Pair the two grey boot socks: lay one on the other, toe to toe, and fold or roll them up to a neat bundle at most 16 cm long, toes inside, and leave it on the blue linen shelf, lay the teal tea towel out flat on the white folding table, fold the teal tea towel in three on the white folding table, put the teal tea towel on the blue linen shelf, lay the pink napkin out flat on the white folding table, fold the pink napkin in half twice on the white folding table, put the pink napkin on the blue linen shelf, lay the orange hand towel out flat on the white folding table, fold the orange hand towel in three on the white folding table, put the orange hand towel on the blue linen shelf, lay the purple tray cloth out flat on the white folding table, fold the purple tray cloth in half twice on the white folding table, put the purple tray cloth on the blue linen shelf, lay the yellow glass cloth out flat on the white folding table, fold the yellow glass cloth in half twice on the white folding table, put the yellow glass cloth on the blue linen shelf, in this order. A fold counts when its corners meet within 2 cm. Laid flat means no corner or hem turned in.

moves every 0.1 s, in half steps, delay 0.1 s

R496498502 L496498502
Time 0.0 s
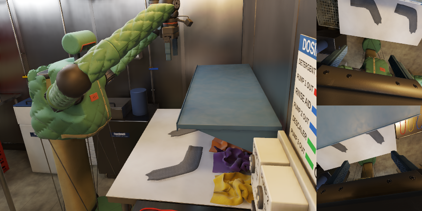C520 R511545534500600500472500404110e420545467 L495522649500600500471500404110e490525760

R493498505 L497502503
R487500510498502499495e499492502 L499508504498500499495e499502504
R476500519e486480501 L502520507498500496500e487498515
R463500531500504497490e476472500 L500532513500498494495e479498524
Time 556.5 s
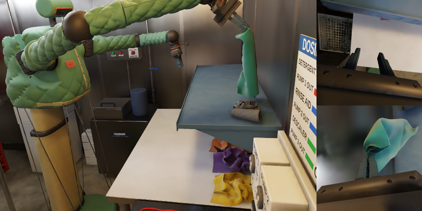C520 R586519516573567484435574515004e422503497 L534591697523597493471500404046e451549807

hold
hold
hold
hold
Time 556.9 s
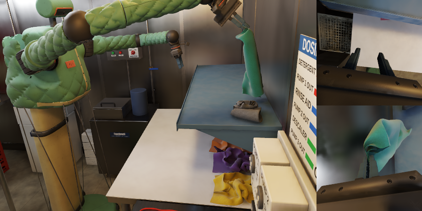C520 R586519516573567484435574515004e422503497 L534591697523597493471500404046e451549807

hold
hold
hold
hold
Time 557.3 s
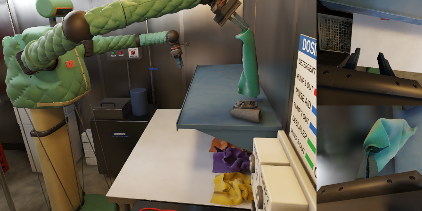C520 R586519516573567484435574515004e422503497 L534591697523597493471500404046e451549807

hold
hold
hold
hold
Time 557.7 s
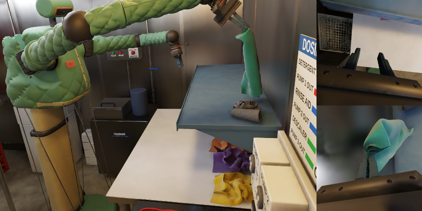C520 R586519516573567484435574515004e422503497 L534591697523597493471500404046e451549807

R500498506
R507500514
R513502524499500502500
R520502532
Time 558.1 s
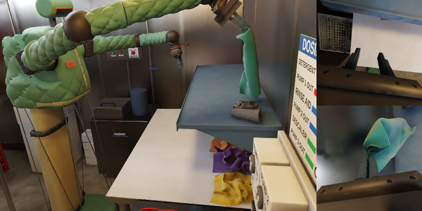C520 R587519517573567484435574515004e423503499 L534591697523597493471500404046e451549807

R523502538
R521504537
R514506527
R507506514
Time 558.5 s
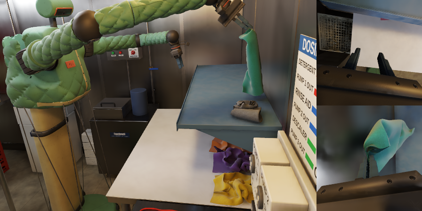C520 R593521525572568484434574514004e429503505 L534591697523597493471500404046e451549807

R497508503
R488510495
R482512487
R477512483
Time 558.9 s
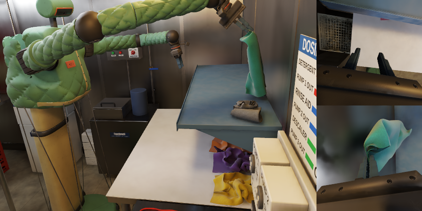C520 R594523527572567483434574514004e429504505 L534591697523597493471500404046e451549807

R472514481
R467516480
R466516484e496512489
R466518484
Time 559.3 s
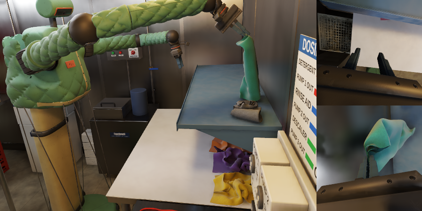C520 R589527523572567484434574514004e425505500 L534591697523597493471500404046e451549807

R466516487
R468516486
R469514490
R468516491
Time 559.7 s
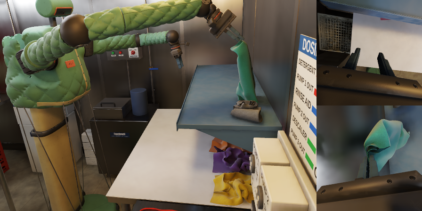C520 R582531521572567484434574514004e419506493 L534591697523597493471500404046e450549807

R465518494
R463520494
R463522500
R462522504
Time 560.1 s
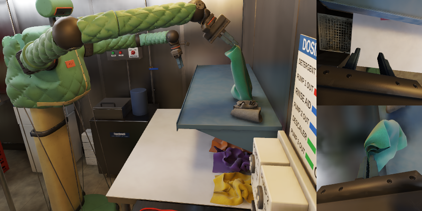C520 R576536519572567483434574514004e414508488 L534591697523597493471500404046e451549807

R462526507
R461530509
R461532512
R461532512e497512495
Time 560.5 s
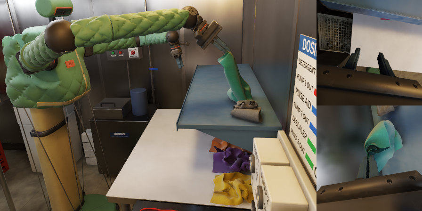C520 R568542521572567484434574514004e409510483 L534591697523597493471500404046e450549807

R459532507
R457534508
R457538508
R459538507
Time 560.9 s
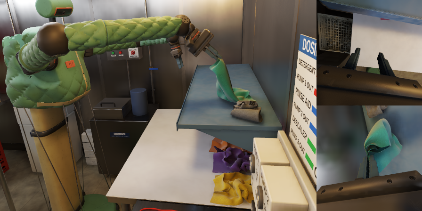C520 R560550524572567484434574514004e404512479 L534591697523597493471500404046e451549807

R462536510
R464534509
R467534508
R467536508
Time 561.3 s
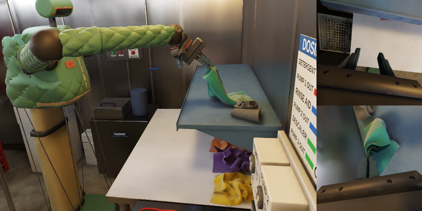C520 R552558526572567484434574514004e400515475 L534591697523597493471500404046e451549807

R467536508e501516496
R465538510
R467536511500500497500
R468540510
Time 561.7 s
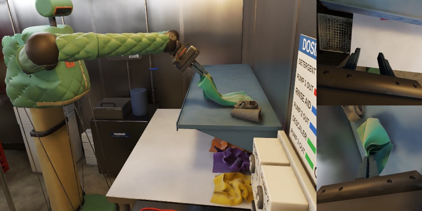C520 R546567528572567484434574514004e396518472 L534591697523597493471500404046e451549807

R469536508
R472536508500500497500
R475534508
R476534506500500497500e507520501
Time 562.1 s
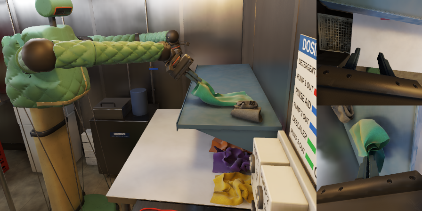C520 R540575530574566483436575514004e394523470 L534591697523597493471500404046e451549807

R478532505500500497500
R478532505500498497500
R480532504498498496500
R483530504498500496500
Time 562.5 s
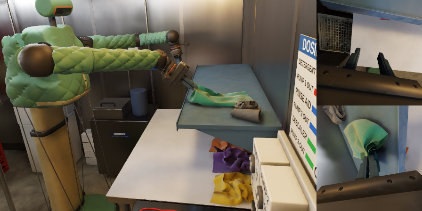C520 R536583532575564483437577514004e392527468 L534591697523597493471500404046e451549807

R488524505
R489516504500500497500
R493508502
Re510500506
